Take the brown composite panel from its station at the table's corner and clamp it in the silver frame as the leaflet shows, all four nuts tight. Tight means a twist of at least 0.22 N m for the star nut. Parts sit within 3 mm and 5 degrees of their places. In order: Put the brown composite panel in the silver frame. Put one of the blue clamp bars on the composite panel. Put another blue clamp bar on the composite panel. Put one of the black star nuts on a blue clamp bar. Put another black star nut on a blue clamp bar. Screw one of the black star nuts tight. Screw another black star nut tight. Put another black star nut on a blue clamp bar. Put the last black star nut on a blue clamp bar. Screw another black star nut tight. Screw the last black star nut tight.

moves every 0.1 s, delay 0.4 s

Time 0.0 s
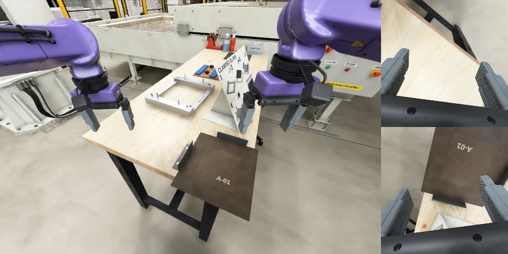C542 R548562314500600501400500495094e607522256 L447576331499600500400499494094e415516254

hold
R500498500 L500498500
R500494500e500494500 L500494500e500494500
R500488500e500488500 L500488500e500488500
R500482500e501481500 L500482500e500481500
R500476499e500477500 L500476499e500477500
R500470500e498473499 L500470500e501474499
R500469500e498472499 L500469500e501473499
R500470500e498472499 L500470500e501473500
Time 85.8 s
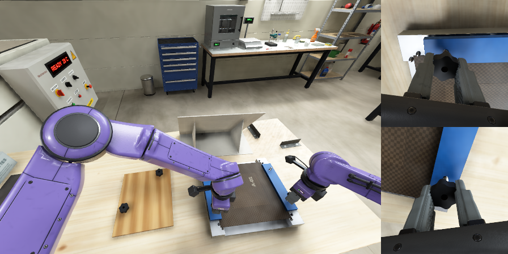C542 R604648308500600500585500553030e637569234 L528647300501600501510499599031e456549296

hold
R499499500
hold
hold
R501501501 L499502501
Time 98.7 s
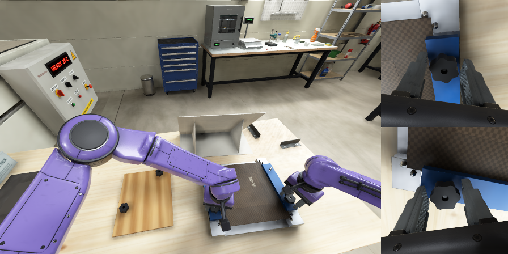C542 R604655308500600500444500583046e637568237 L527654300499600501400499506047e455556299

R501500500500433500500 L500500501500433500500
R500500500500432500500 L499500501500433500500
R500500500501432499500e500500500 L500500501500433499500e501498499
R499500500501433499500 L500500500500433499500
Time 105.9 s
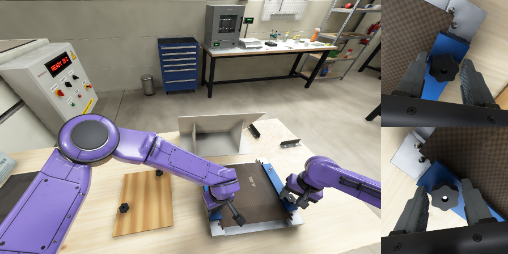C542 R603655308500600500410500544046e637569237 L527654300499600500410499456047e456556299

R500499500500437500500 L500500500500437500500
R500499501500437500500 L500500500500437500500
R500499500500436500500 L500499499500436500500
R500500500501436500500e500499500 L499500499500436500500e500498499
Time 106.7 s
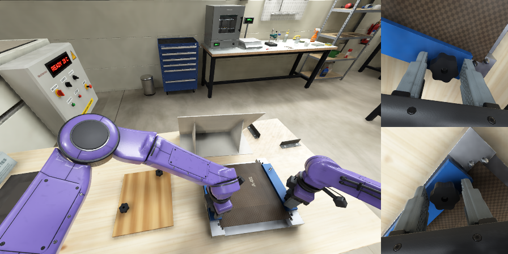C542 R604655308499600501452500412046e638570237 L528654300500600499540499409047e456555299

R500500499500439500500 L500500500500439500500
R500501499500451500500 L500500500500451500500
R499500500500465500460 L500500500500465500460
R499500500500481500460 L500501500500481500460
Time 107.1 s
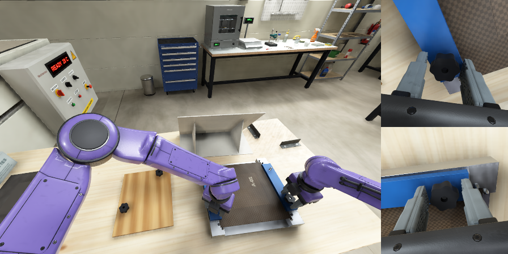C542 R604655308500600501526501403046e638570237 L528654300501600499592499462047e456555299

R499499500500494500460 L500501500500494500460
R500500500500516500490 L500501500500515500490
R500500500500536500490e500496501 L500500500500536500490e501499499
R500500500500551500490 L500501500500551500490
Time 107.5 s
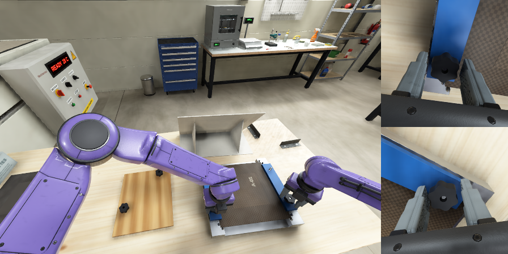C542 R604655308499600500573501432032e638571236 L528654301501600500599499516033e456555299

R500500499500556500500 L499501500500557500500
R501500499500557500500 L499501500500558500500
R501500499500557500500 L499501500500558500500
R501500499500557500500 L499501500500557500500
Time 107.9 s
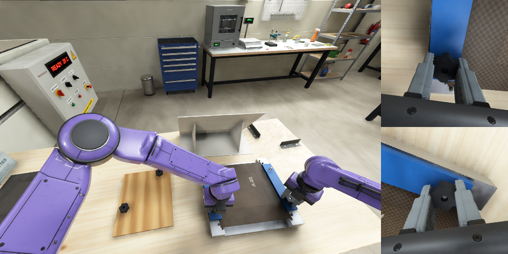C542 R604655308499600500557501418030e638571237 L528654301501600499600499496031e456555299

R501500500500557500500 L499501499500557500500e500499500
R501500500500557500500 L499501499500557500500
R501500500500554500500 L499500499500555500500
R501500500500538500500 L500500499500539500500
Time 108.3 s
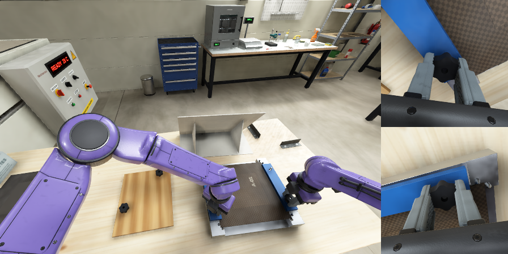C542 R604655308500600501492501400030e638570236 L528654300500600499575499433031e456555299

R501500499500520500500
hold
hold
hold
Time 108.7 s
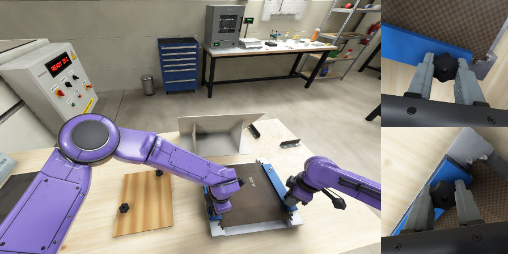C542 R604655308500600501433501426030e638571237 L528654300500600499518499402031e456555299

R501500499500514500500e499496502 L500500499500515500500
R501500499500528500500 L500501499500529500500
R501500500500540500500 L500501499500541500500
R501500500500543501500 L500501499500543500500
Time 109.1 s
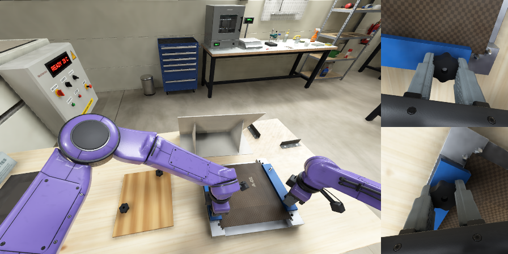C542 R604655308500600501425501434030e638571237 L528654300499600499508499400031e456555299

R501500500500544501500 L500501499500544500500
R501500500500543501500 L500501499500544500500e500499500
R501500499500543501500 L500501499500544500500
R501500499500543501500 L500501499500544500500
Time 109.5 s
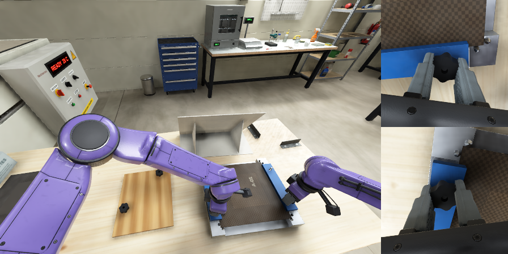C542 R604655308501600501408501461030e638569237 L528654300499600499475499403031e456556299

R501500499500544500500 L500501499500544500500
R500500499500544500500 L500500499500544500500
R500500499500544500500e499495502 L499500499500544500500
R500500499500544500500 L499500499500544500500
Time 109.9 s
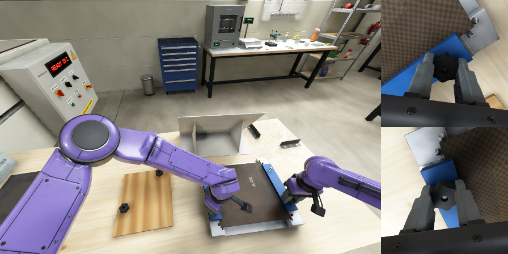C542 R604655308501600500401501512030e638570237 L528654300499600500430499428031e456556299

R500500500500544500500 L499500499500544500500e500498499
R500499500500544500500 L499500499500544500500
R500499500500544500500 L499500499500545500500
R500500500500500500500 L500500500500500500500
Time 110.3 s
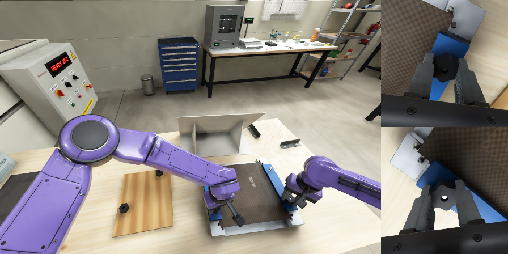C542 R603655308501600500420501560030e637569237 L527654300499600500404499473031e455556299

hold
hold
hold
hold
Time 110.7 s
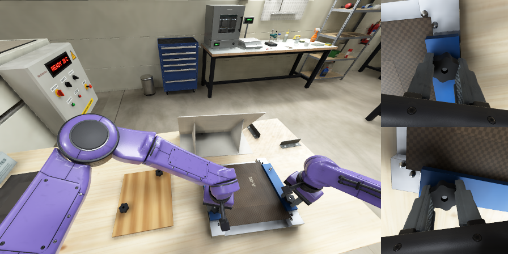C542 R603655309501600499458501591030e637568238 L527654300499600501402499522031e455556299

R499499499500498500517 L500500500500498500517
hold
R498498499
L499500499500500500500
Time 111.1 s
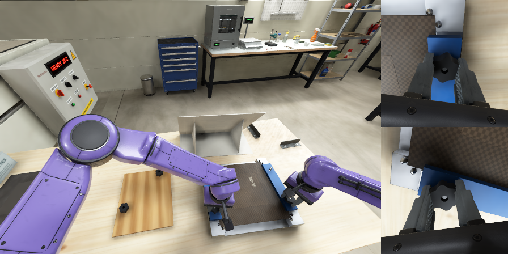C542 R604655309501600500444501583030e637569238 L527654300499600501400499506031e456556299

R498497500500500500500 L499498500
R499487501 L499487500
R497474502500499500500 L497475501500498500500
R487465508500493500500e501507501 L484466501500487500500
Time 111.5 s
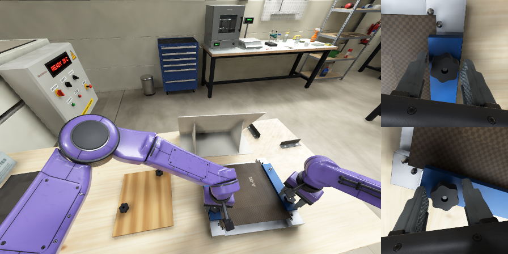C542 R603655308501600500443501582047e637568238 L527654300499600501400499505048e456556299

R471464515500485500500e502523517 L467465501500473500500
R452477526500476500500e501542540 L449476503500457500500
R438491535500469500500e495553561 L438490504499447499500e445481490
R430501539500466500500 L433501504499441500500
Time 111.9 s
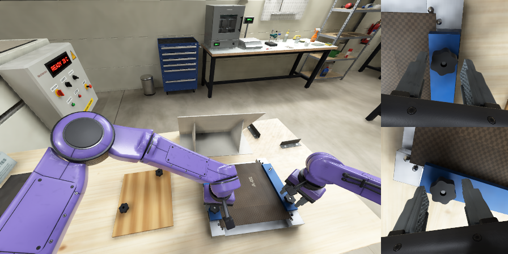C542 R602649309501600500443501582047e637567237 L527649300499600501400499504048e454554299

R427503539500464500503 L433505503499439500500
R427503536500464500500 L432506501499439501500
R427502534501464500496e457539569 L431507500500439500500
R425501533501465500500e449533565 L430505500500439501500
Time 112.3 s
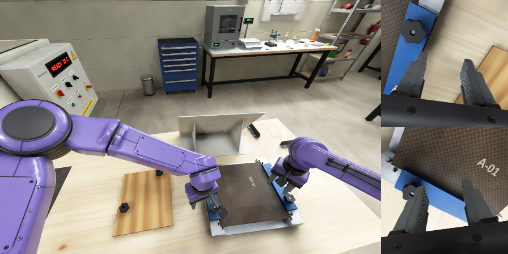C542 R587642318500600500422500563047e638579247 L510641301500600501411500455048e439546297

R423500534501465500500e442527561 L430503501500439501503
R423501532501464500500e437521555 L430502503499439501500
R424502528501464500500e435517547 L429504503499439500496
R424503520501463500500e435514538 L429505503499439500500
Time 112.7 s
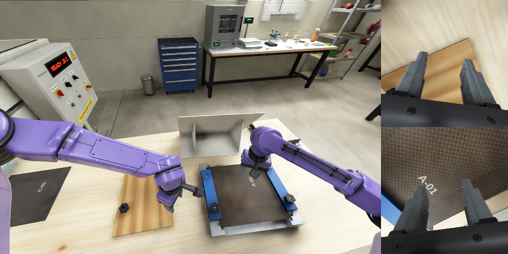C542 R562643330500600500403501524047e627595273 L487643302500600500463500407048e419544291

R422502513501463501500e433511532 L430506502500439501500
R420502507501464501500e431510525 L433510502499440501500
R420502505500464501500e429509519 L440515502499445501500
R421502503500465501500e427506513 L457523501499460501500
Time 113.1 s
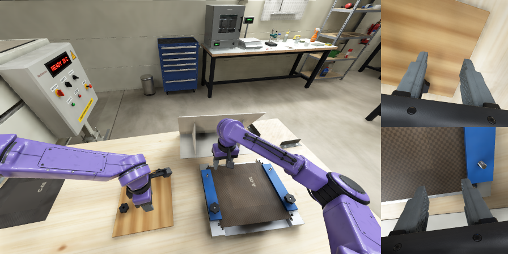C542 R536643341501600500402501482047e606603293 L463644303501600499534499406047e399544278

R422503502501464501500e427504507 L475527501500477502500
R422504500501465501500e425500501 L490521500500490502500
R423506500501465501500e423497495 L497511500
R425510499501466501500e424493489
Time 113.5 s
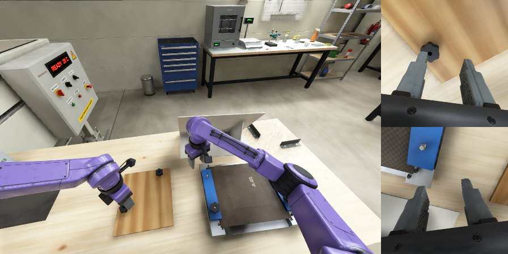C542 R509644344501600500419500442047e583606303 L442648305502600499586497449047e383550262

R431515499501469501500e431487486
R451523499501478501500e453488488
R474527500501487501500
R492522501 L501500500
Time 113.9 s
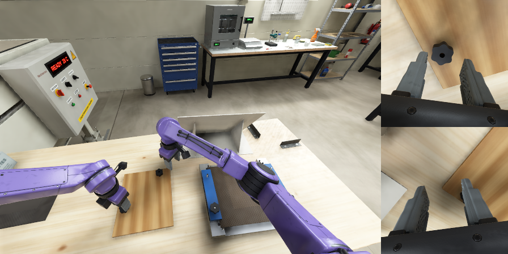C542 R482645344501600500450500414047e556606304 L438654305501600499592499462047e381554261

hold
hold
hold
R500501500
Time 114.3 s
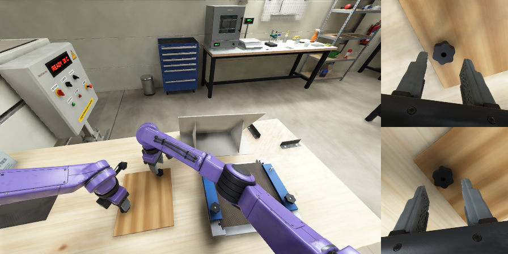C542 R467653344501600500473500404047e538602301 L438655305501600499592499461047e382554262

hold
hold
R502500500
R502501500
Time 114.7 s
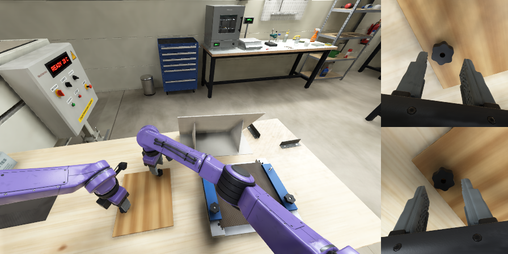C542 R466655344500600500474500404047e537603300 L437655305501600499592499461047e381554261

hold
hold
hold
R500507500 L499507500
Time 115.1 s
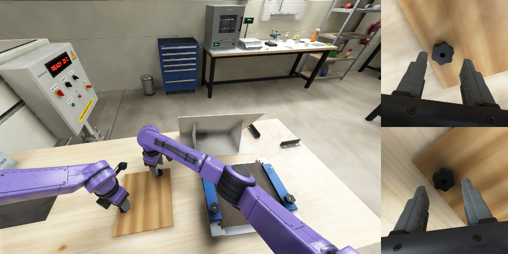C542 R466655344500600500473500404047e537603300 L437655305501600499592499461047e381554261

R500515500 L498515500
R500522499 L497521499
R500524500 L497523499
R500523500 L498521499
R500519501e496508495 L499518499
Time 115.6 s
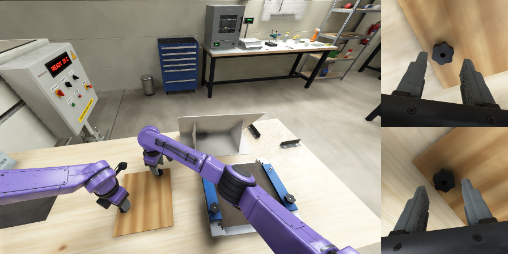C542 R466656344500600500473500404047e537604300 L437655305501600499592499461047e381554262

R500513501 L500512500
hold
hold
hold
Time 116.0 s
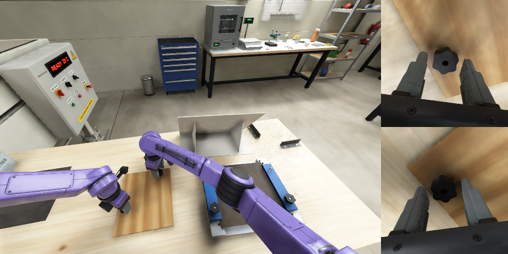C542 R466663344500600500473500404047e537606299 L437663304501600499592499461047e382557265

R500499499500501500460 L500500499500500500460
R500499500500501500460 L500500500500500500460
R499500500500500500465 L499500500500500500468
hold
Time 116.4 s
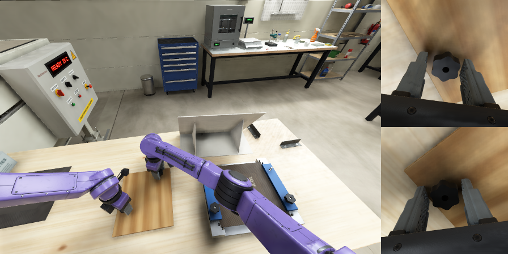C542 R466666345500600500473500404047e536607298 L436665305501600499592499461047e382558266

hold
hold
R500497500 L500498500
R500487500 L500488500
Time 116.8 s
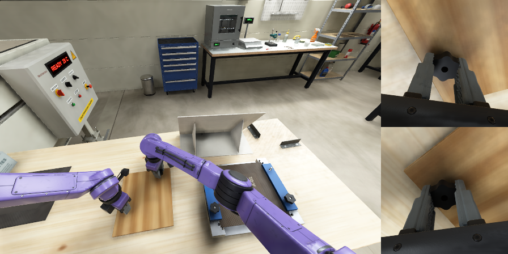C542 R466666345500600500473500404030e535607298 L436665305501600499592499461031e382558266

R500474501 L500476501
R501460500 L500460501
R502452499e506486508 L500451500
R503453499e505486507 L501453499
R502462499e502487505 L501462498
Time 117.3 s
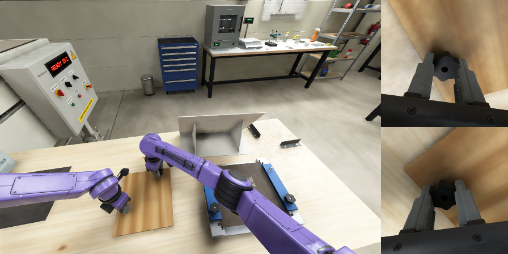C542 R466665344500600500473500404030e536606298 L436664304501600499592499461031e382558265

R501477500e500491503 L501477498
R500490501
R500497501 L500497500
hold
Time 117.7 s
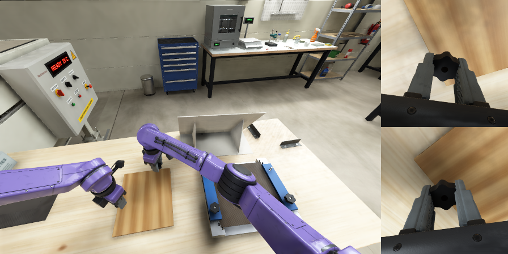C542 R466651345499600501473501404030e538602301 L436650305501600500592499461031e380553257

hold
hold
hold
R500500499
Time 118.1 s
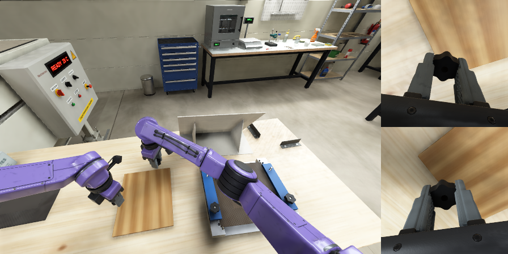C542 R467645345500600500473500404030e538599302 L436644304501600499592499461031e379552254

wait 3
R513499499500493500500
R528498499500484500500 L502500501500499500500
R550498499500473500500e551520509 L510499505500492500500
R566498498500464500500e562523507 L523497509500483500500
R577500500499459500500e571524501 L540497515500470501500
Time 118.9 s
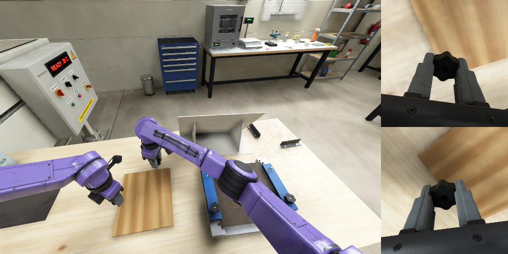C542 R467644344500600500473500404030e538599302 L436644304501600499592499461031e379552254

R582502501499457499500e575513499 L555497518500460500500
R582502502499456499500 L565499522501452500500
R581500501500456499500e573499491 L570501524501449499500
R582499498499455499500 L571502525501448499500
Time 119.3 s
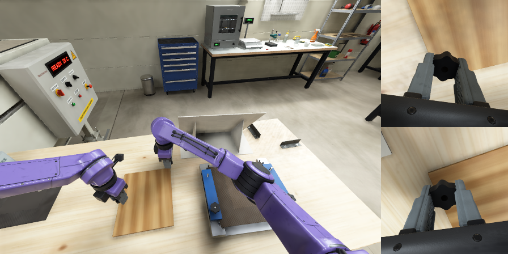C542 R484644344499600501506501400030e553605305 L441643306501600499596499473031e381551258

R585497496500456499500e573494478 L572501526501448499500
R586497495499456499500e570492473 L572500525501448499500
R585497496500456499500e566487469 L571500525501448499500
R583498497499455499500e561483466 L571499524501448499500
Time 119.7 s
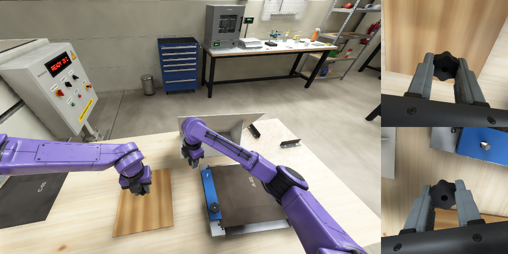C542 R511644344498600501555502416030e578609303 L462643314500600500596500528031e395547276

R582499498500455499500e556480463 L570498525501448499500
R582499498500455499500e551478461 L569497525501448499500
R582498499500456500500e546475459 L568496525501448499500
R582498500500456500500e540474459 L567497524501449499500
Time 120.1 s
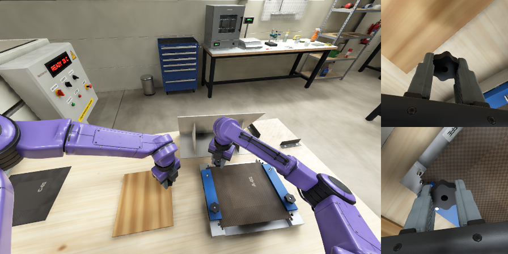C542 R540644343499600501589501455030e602607294 L486644323500600500562500579031e415549292

R581498501500456500500e533472462 L563500522501453499500
R580499501500457499500e527475464 L545508516501466500500
R574501501500460499500e520481469 L526514510501480500500
R555509500500471499500e513491476 L509513504
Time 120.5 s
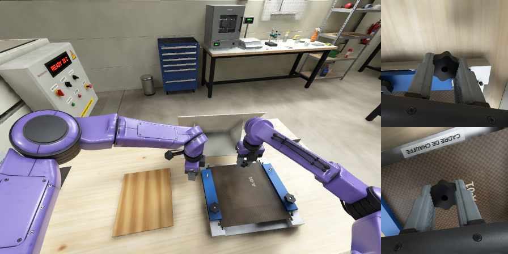C542 R568643343499600500600501507030e620600281 L510643331500600500505500600031e437554299

R532516499500482500500 L501507502501497499500
R513515499
hold
hold
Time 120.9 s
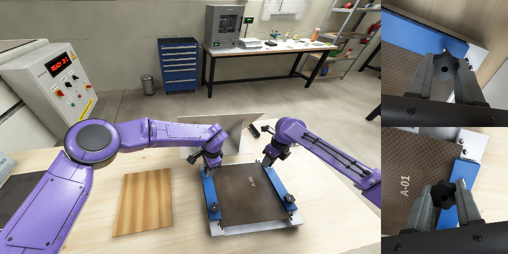C542 R595643343499600500584501554030e630591268 L524646336499600500467499594031e454560301

hold
hold
hold
hold
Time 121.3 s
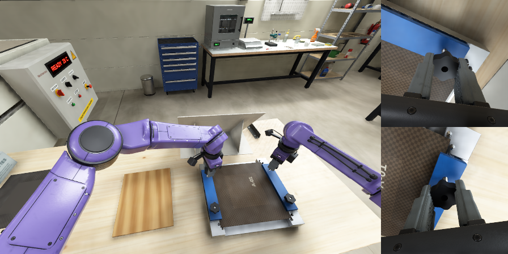C542 R601648343499600500578501562030e632591264 L525647336500600501466499594031e455561301

R498500500
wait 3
R500501501 L499502499
R500503501 L499504497
R500504501 L499505497
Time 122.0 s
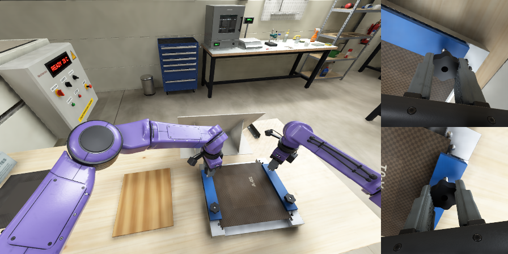C542 R600648343499600500578501562030e632591265 L525647336500600501466499594031e455561301

R499505501 L499505498
R500505500 L499506499
R500506500 L499506498
L500505498
R500505500500500499500
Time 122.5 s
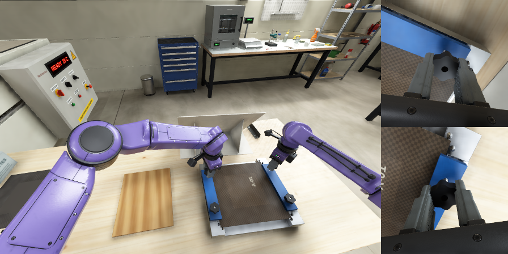C542 R600649343499600500578501562030e632591265 L524648335500600501466499594031e454562301

hold
hold
hold
R500502499
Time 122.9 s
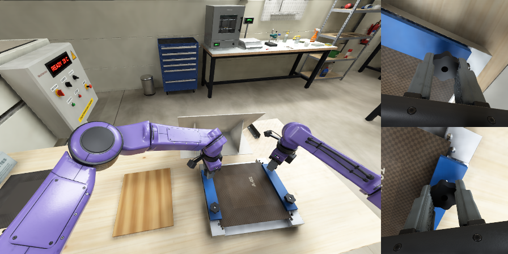C542 R600650344499600500578500562030e632592265 L524650336500600502466498594031e455563302

R500501499500499501500
R501500498
R502500498
R503500499
hold
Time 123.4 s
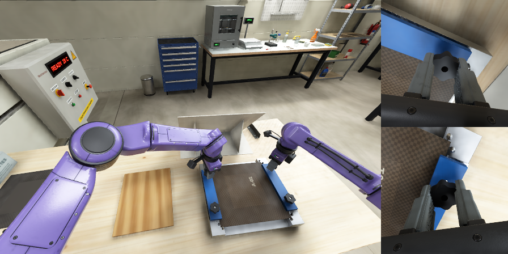C542 R600650344500600500578500562030e632592265 L524650336500600502466498594031e455563302

hold
hold
R500501500
R500503500
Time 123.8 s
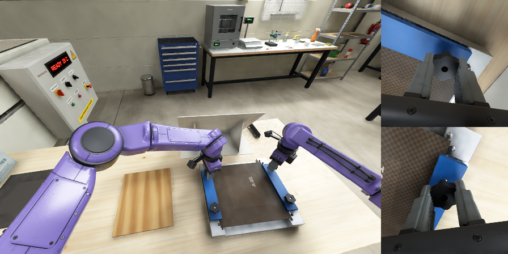C542 R601650343499600500578500563030e632591264 L524650335500600502466498594031e454563301

hold
R500502500
hold
hold
R500504499 L501503498
